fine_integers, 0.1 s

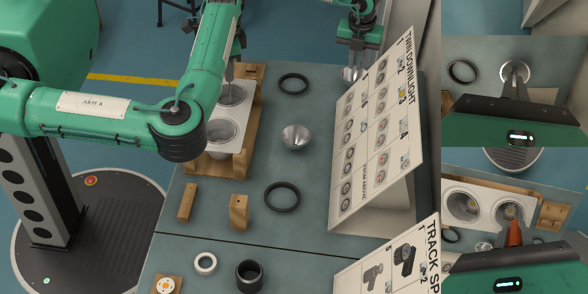R 491 99 950, -2 0 -100, -36 93 1, 25. L 806 252 881, 0 0 -100, 98 -17 0, 9. Base. Camera 738 -957 1868, -18 65 -74, 98 19 -6
49104,9901,94983,5688,-30711,-108,2473,80618,25168,88081,-24048,-20192,73,949,0,0,0

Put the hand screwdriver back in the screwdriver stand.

49138,9898,94996,11384,-29066,-35,0,80623,25179,88063,-24044,-20189,67,975,-2,10,-2
